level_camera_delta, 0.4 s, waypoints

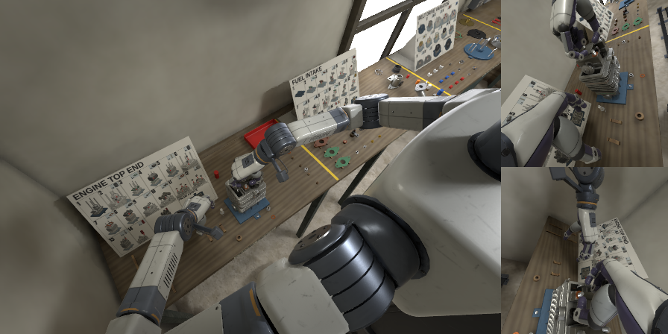R -20 723 391, 0 100 0, -98 0 -20, 14, tips 17 27 106, 17 67 108, 6 43 74, -10 40 66, -21 39 60. L -152 781 296, 0 100 0, -22 0 -98, 81, tips 15 2 124, 24 -95 125, 6 -95 125, -10 -40 66, -21 -39 59. Base. Camera 950, 0 84 54, 100 0 0

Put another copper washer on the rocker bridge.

R577498458500551500501t500500500i500500499m500500500r500500500l500500500 L500500500500500500501t500500500m500500500r500500500l501500500 B500500500
